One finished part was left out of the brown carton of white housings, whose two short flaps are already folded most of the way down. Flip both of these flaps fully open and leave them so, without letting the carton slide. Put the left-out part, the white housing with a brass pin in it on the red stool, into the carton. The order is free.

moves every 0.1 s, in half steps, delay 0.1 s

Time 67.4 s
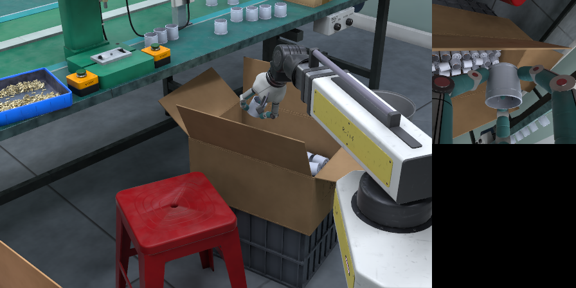C531 R530706635470582549449443564041t500469646i527513646m477511646e557656582

R575518539476528508500
R569524537473524504500
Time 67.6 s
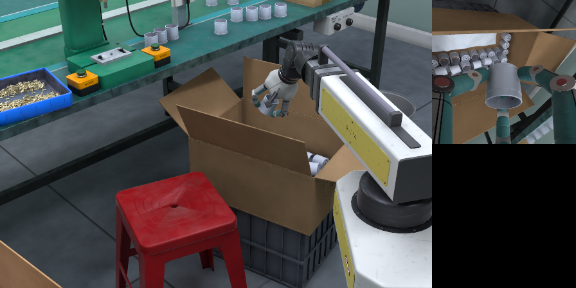C531 R538708639471584546460446574041t500469646i527513646m477511646e562656589

R565524535471522500500
R560524532469520497500
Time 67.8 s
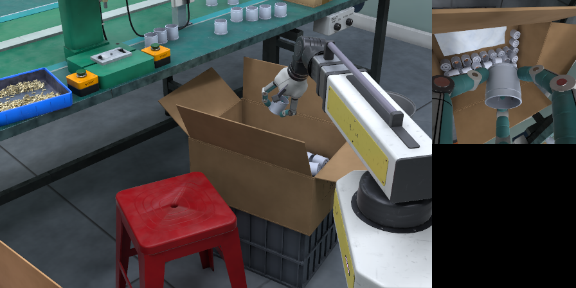C531 R545710643474588540467453582041t500469646i526513646m477510646e567656596

R559524531467520495500
R557522530466518494500
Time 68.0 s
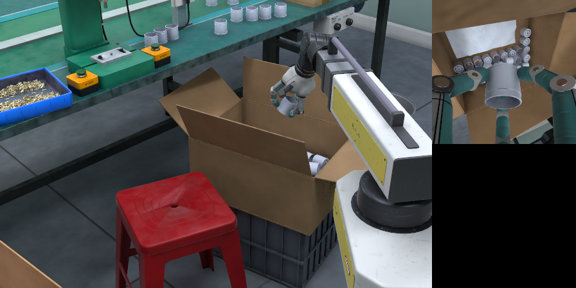C531 R552713646477592531473463589041t500469646i526513646m477510646e570656605

R554518530467516493500
R553514532468516491500t501512496m508495497
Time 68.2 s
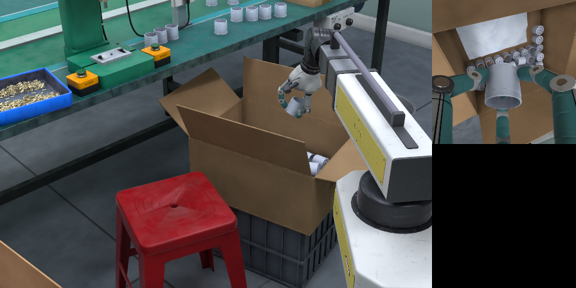C531 R558715649481596520478476594041t500469646i526513646m477510646e573656614

R550512530468516491500
R540506523474512493500
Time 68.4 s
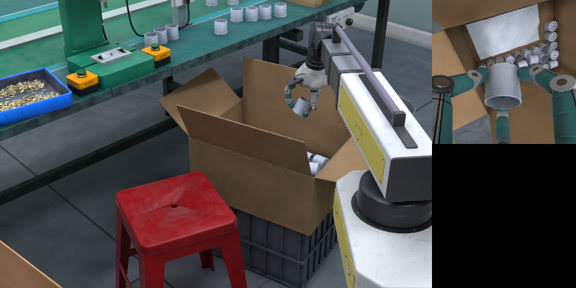C531 R563716652485598510483487598041t500469646i526513646m477510646e575656624

R530502517480508494500
R516500508
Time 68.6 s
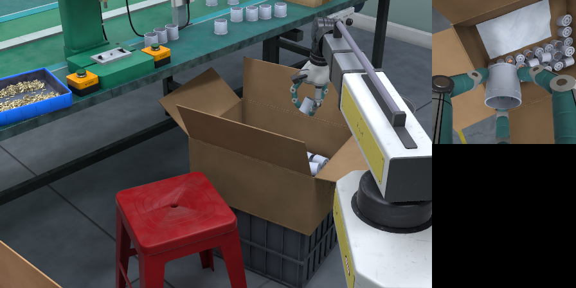C531 R567717654488599502487497599041t500469646i526513646m477510646e577656630

R505502503497500498500
hold
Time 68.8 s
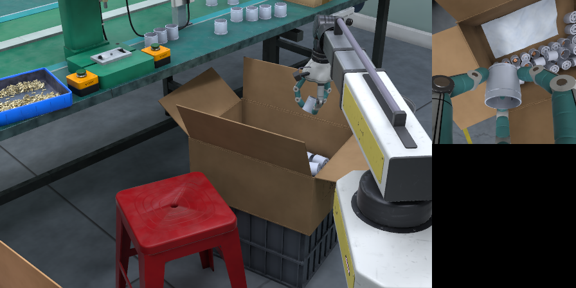C531 R569717655489599499488500599041t500469646i526513646m477510646e577656631

hold
hold
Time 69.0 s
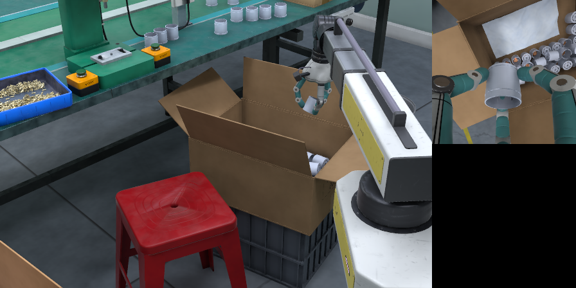C531 R569717654489599499487500599041t500469646i526513646m477510646e577656631

R500502500
R500510500e502510501
R500518500t501512496i484487492m508496497e502518501
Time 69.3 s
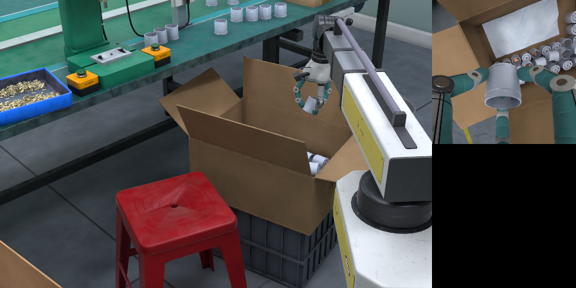C531 R569718654489599499487500599041t500469646i526513646m477510646e577657631

R500526500e502526501
R500532500e502534501
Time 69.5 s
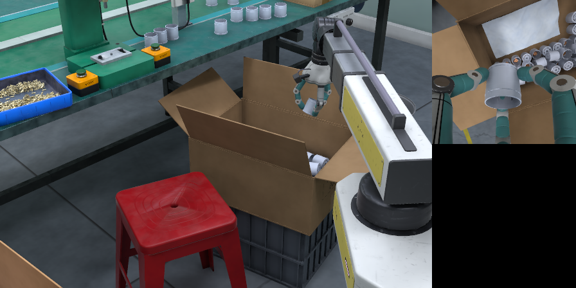C531 R569720654489599499487500599041t500469646i526513646m477511646e577659631

R500540500e500538500
R500546500e500544500
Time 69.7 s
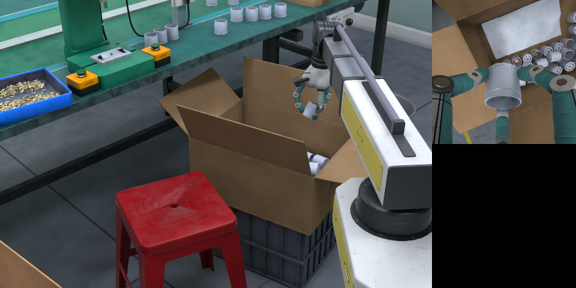C531 R569723654489599499487500599041t500469646i526513646m477511646e577663631

R500552500e499546502
R500560500e497546501
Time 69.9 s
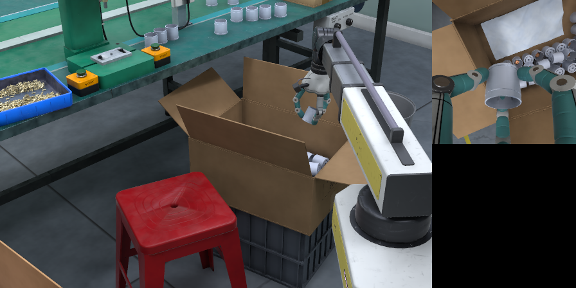C531 R569728654489599499487500599041t500469646i526513646m477511646e577669631

R500558500e499546502
R500558500e500544500
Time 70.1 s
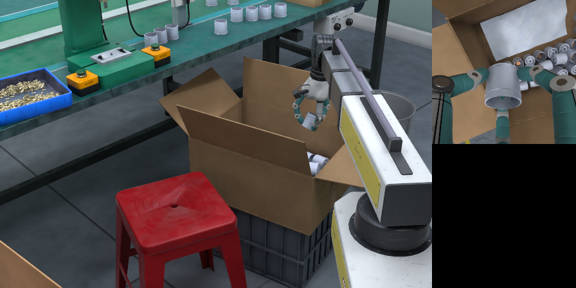C531 R569734654490599499487500599041t500469646i526513646m477511646e577674631

R500556500e502544501
R500558500e500544500
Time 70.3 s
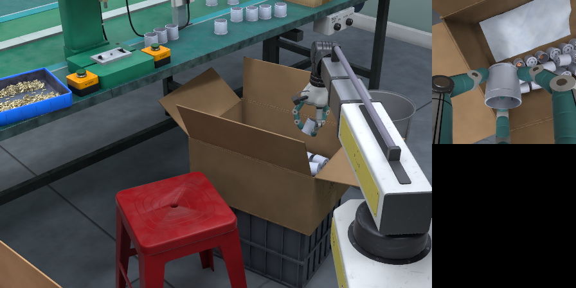C531 R569739654490599499487500599041t500469646i526513646m477511646e577679631

R500558500e500546500
R500558500e500546500
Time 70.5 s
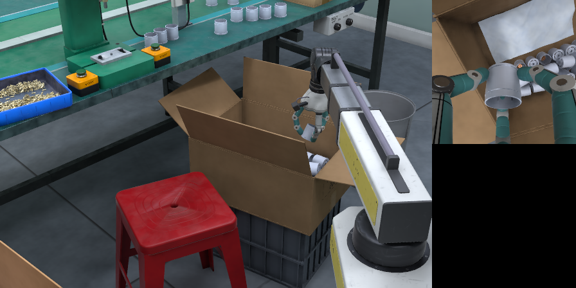C531 R569744654490599499487500599041t500469646i526513646m477511646e577684631

R500558500e500546500
R500558500e500546500
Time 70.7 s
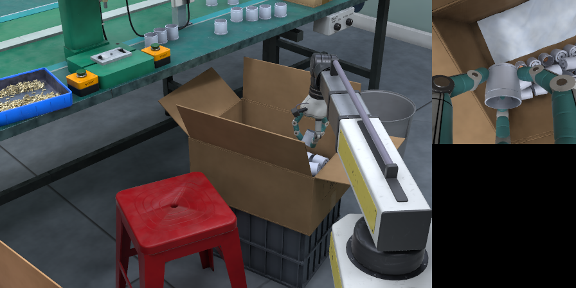C531 R569749654490599499487500599041t500469646i526513646m477511646e577689631

R500558500e500546500
R500558500e500546500
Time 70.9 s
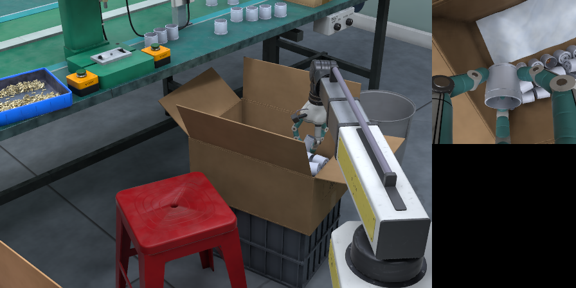C531 R569754654490599499487500599041t500469646i526513646m477511646e577694631

R500558500e500546500
R500560500e500546500
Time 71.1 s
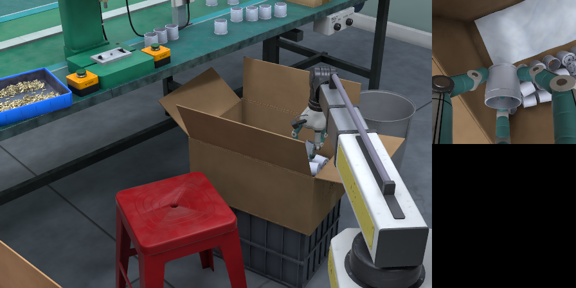C531 R569759654490599499487500599041t500469646i526513646m477511646e577699631

R500560500e500546500
R500556500e500546500
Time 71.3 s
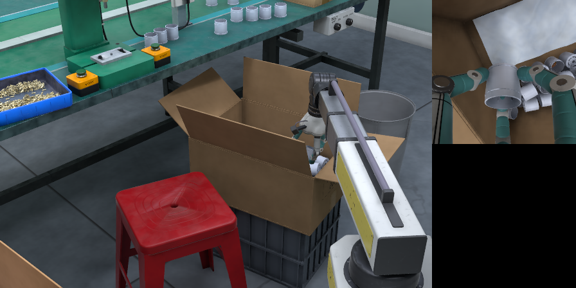C531 R569764655490599499487500599041t500469646i526513646m477511646e577704631

R500556500e500546500
R500560500e500546500
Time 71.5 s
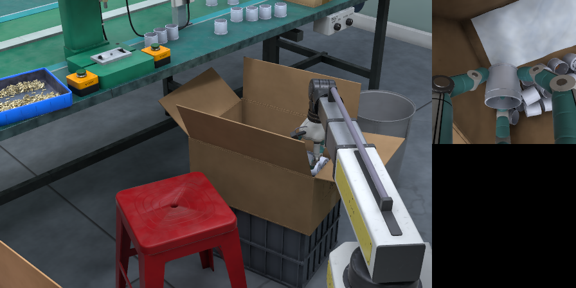C531 R569768655490599499487500599041t500469646i526513646m477511646e577709631

R500558500e500546500
R500558500e500546500
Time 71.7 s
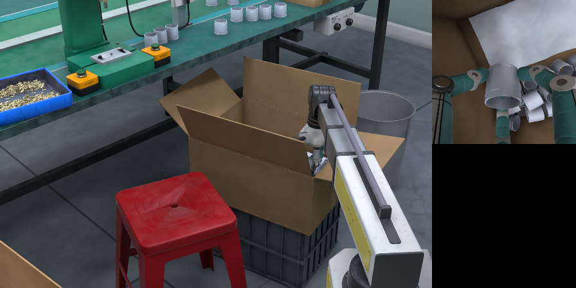C531 R569774655490599499487500599041t500469646i526513646m477511646e577714631

R500558500e500546500
R500556500e500546500
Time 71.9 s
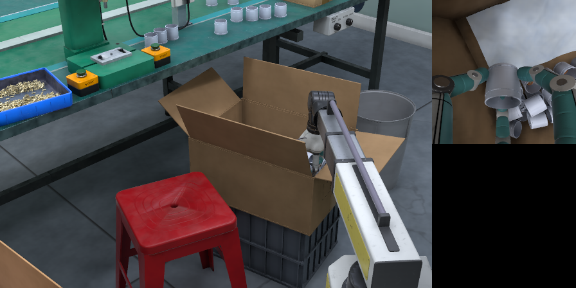C531 R569779655490599499487500599041t500469646i526513646m477511646e577719631

R500556500e500546500
R500558500e500546500
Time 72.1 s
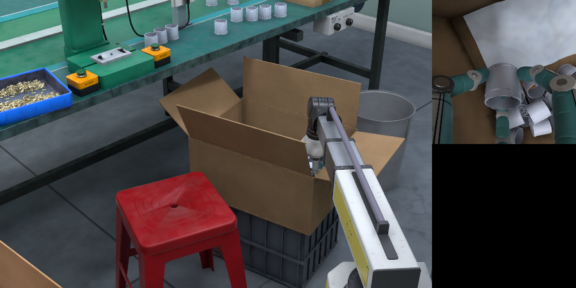C531 R569783655490599499487500599041t500469646i526513646m477511646e577724631

R500558500e500546500
R500556500e500546500
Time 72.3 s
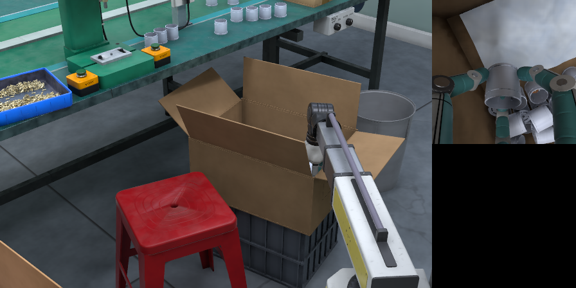C531 R569788655490599499487500599041t500469646i526513646m477511646e577729631

R498558499e500546500
R500556500e500546500
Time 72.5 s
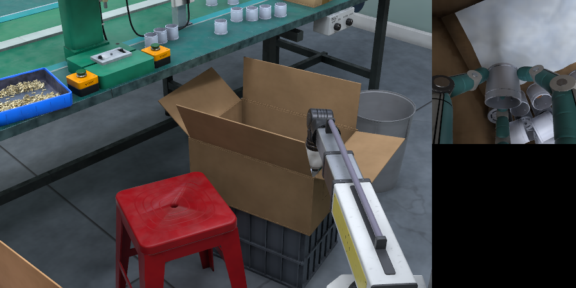C531 R569793655490599499487500599041t500469646i526513646m477511646e577734631

R500552500e502546501
R500544500e503544502
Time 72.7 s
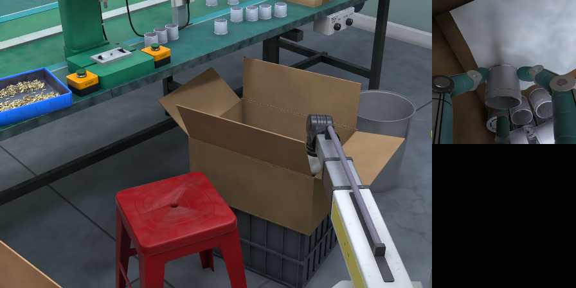C531 R569798655490599499487500599041t500469646i526513646m477511646e577739631

R500532500e502534501
R500520500e502520501
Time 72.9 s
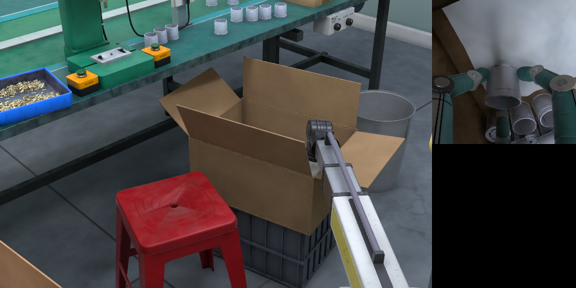C531 R569803654489599499487500599041t500469646i526513646m477511646e577742631

R500510500e502510501
hold
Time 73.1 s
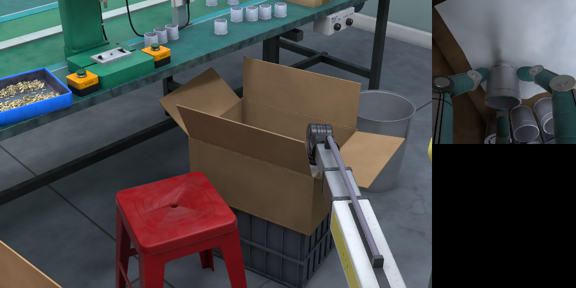C531 R569805654489599499487500599041t500469646i526513646m477511646e577744631

hold
hold
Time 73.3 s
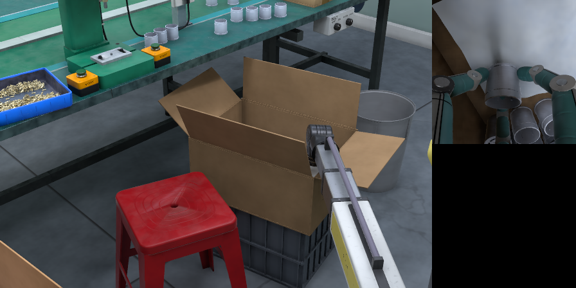C531 R569805654489599499487500599041t500469646i526513646m477511646e577744631

Rt500507498i492492497m505498499
Rt500501500i499499500m501500500
Rt500499500i501500500m499500500
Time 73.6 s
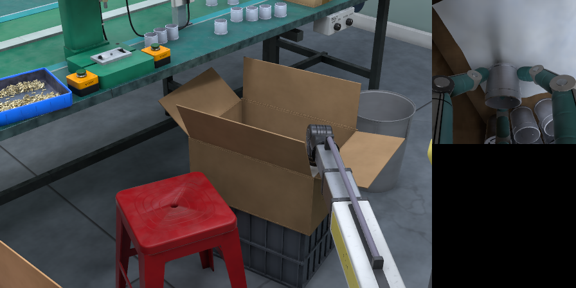C531 R569805654489599499487500599042t500469646i527513646m476511646e577744631

hold
Rt500499500i500500499m499500500
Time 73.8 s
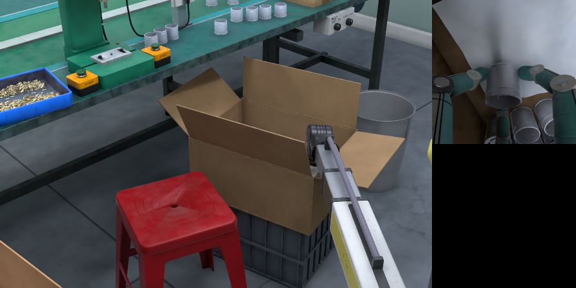C531 R569805654489599499487500599044t500468647i528514646m476511646e577744631

Rm499501500
Rt500496500i503502500m496502500
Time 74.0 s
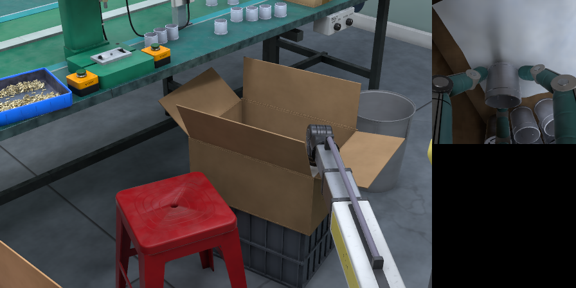C531 R569805654489599499487500599045t500467647i528514646m475511646e577744631

Rt500491499i507506500m491507500
Rt500492500m491507500
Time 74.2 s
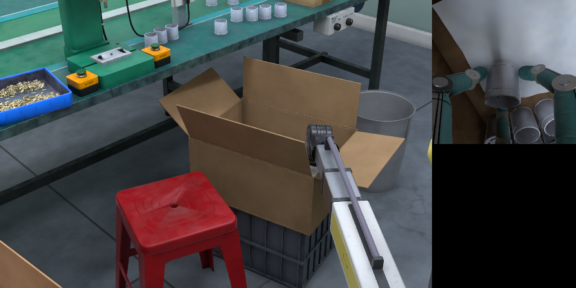C531 R569805654489599499487500599049t500465647i529515646m473512646e577744631

Rt500496500m494506500
Rt500501500i501502500
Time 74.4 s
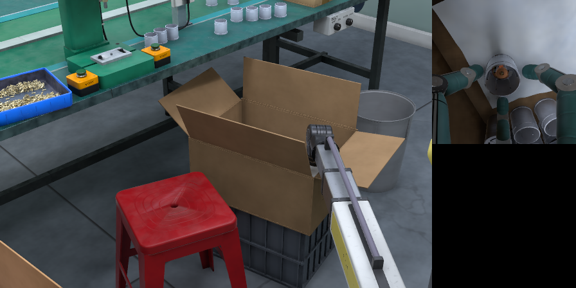C531 R569805654489599499487500599062t500459646i534519646m467517647e577744631

Ri500501501
Rt500501500
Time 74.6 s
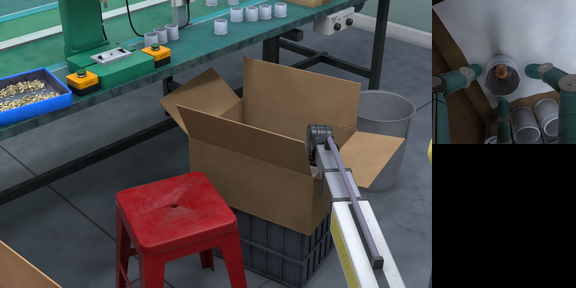C531 R569805654489599499487500599064t500460646i535520647m466519647e577744631

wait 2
R500498500
R500492500
R500484500e500484500
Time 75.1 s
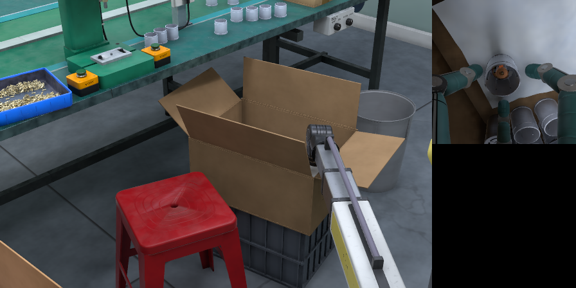C531 R569805654489599499487500599064t500460646i535520647m466519647e577743631

R500474500m500501500e500474500
R500464500e500466500
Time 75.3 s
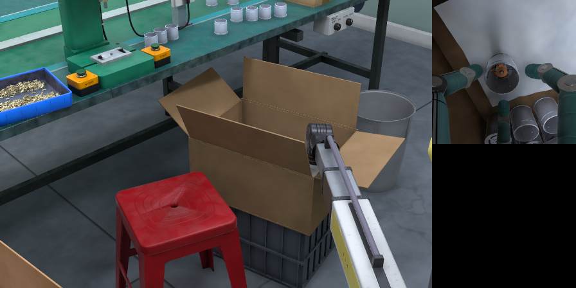C531 R569803654489599499487500599064t500460646i535520647m466519647e577741631

R500456500e502458501
R500448500e502454501
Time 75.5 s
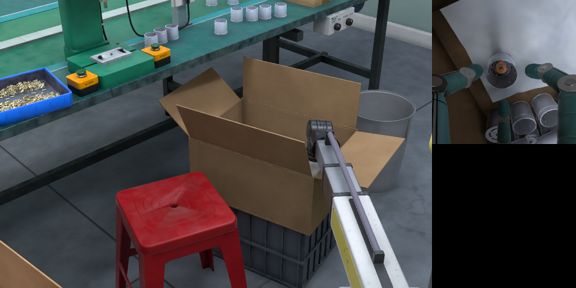C531 R569799654489599499487500599064t500460646i535520647m466520647e577736631

R500442500e504454500
R500442500e503454499
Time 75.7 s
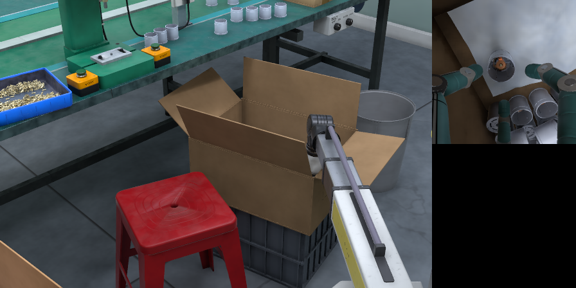C531 R569794655489599499487500599064t500460646i535520647m466520647e577731631

R500442500e502456501
R500440500e502456501
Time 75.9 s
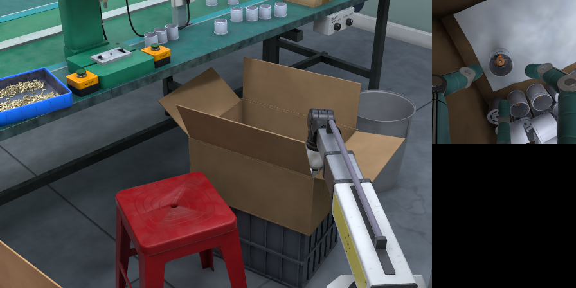C531 R569789654488599499487500599064t500460646i535520647m466520647e578726631

R500442500e502456501
R500442500e502456501
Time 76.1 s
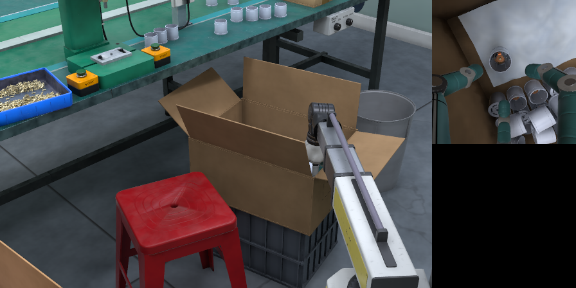C531 R569784655488599499487500599064t500460646i535520647m466520647e578721631

R500442500e500454500
R500442500e500454500
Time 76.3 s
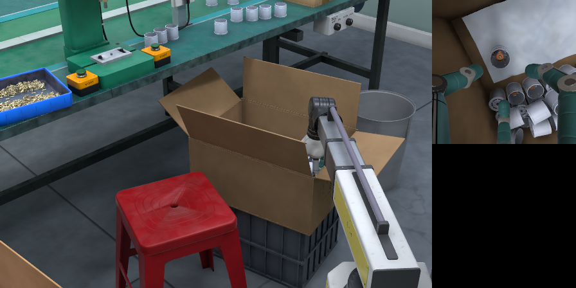C531 R569779655488599499487500599064t500460646i535520647m466520647e578716631

R500442500e500454500
R500442500e500454500
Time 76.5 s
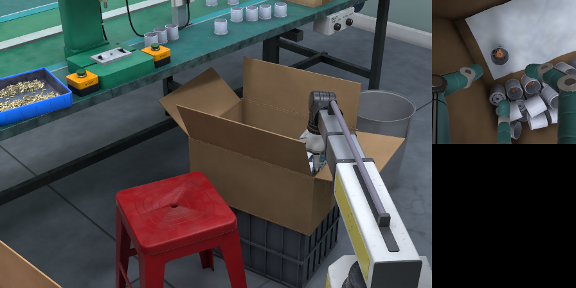C531 R569774655488599499487500599064t500460646i535520647m466520647e578711631

R500442500e500454500
R500440500e502454501
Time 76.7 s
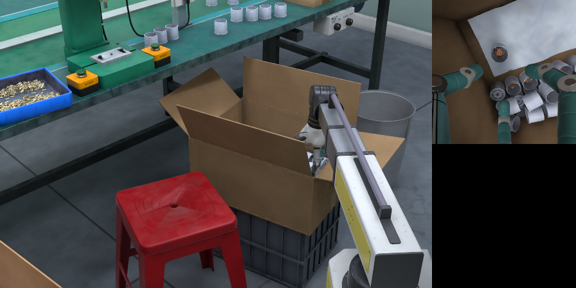C531 R569769655488599499487500599064t500460646i535520647m466520647e578706631

R500440500e502454501
R500442500e500454500
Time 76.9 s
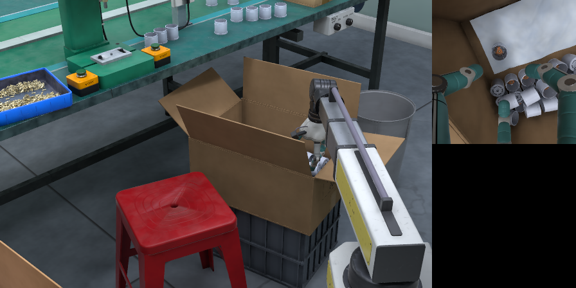C531 R569764655488599499487500599064t500460646i535520647m466520647e578701631

R500442500e500454500
R500442500e500454500
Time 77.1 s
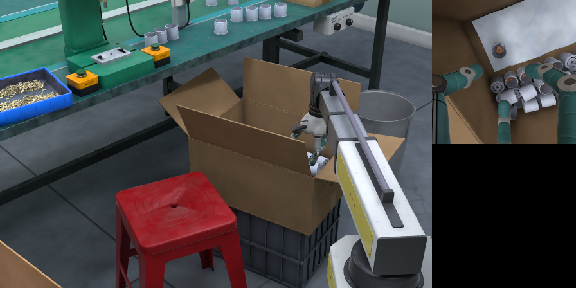C531 R569759655488599499487500599064t500460646i535520647m466520647e578696631

R500442500e500454500
R500442500e500454500
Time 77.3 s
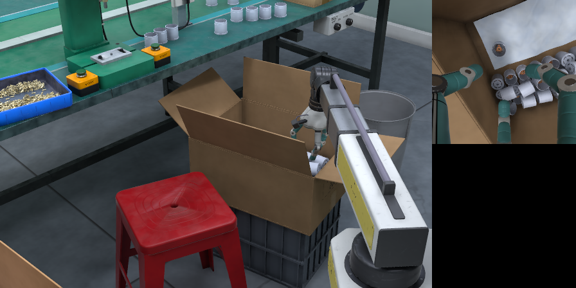C531 R569754655488599499487500599064t500460646i535520647m466520647e578691631

R500442500e500454500
R500444500e500454500
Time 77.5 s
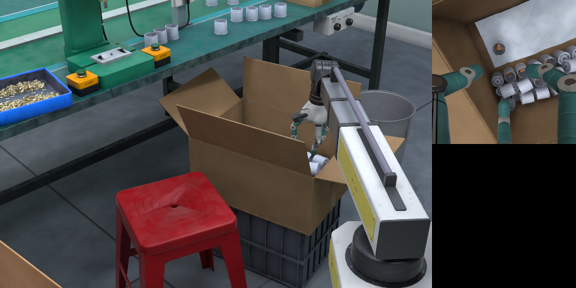C531 R569749655488599499487500599064t500460646i535520647m466520647e578686631

R500448500e500454500
R498456499e497456501
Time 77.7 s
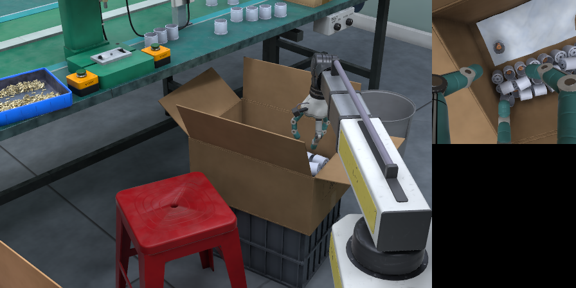C531 R569744655489599499487500599064t500460646i535520647m466520647e577681631

R498468499e498468499
R500482500e500482500
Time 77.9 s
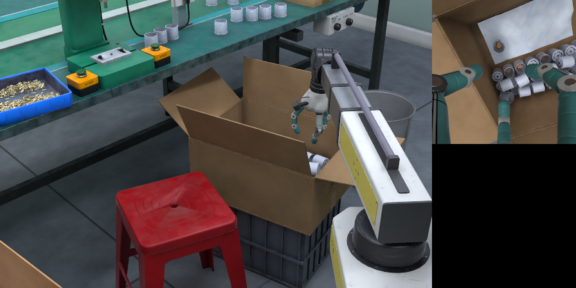C531 R569739654489599499487500599064t500460646i535520647m466520647e577677631

hold
hold
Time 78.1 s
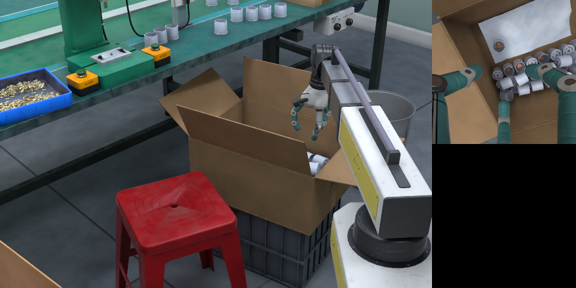C531 R569738654489599499487500599064t500460646i535520647m466520647e577676631

R500500500
hold
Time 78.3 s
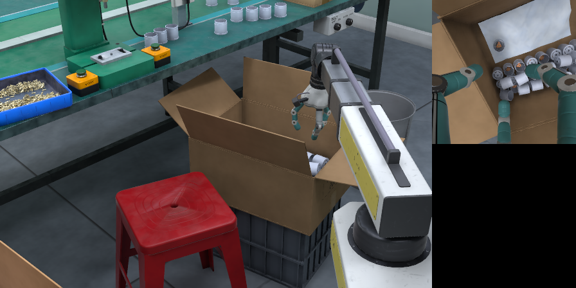C531 R569738655489599499487500599064t500460646i535520647m466520647e577677631

hold
hold
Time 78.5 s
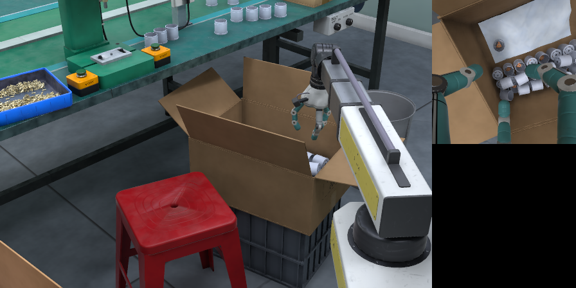C531 R569738654489599499487500599064t500460646i535520647m466520647e577677631

hold
hold
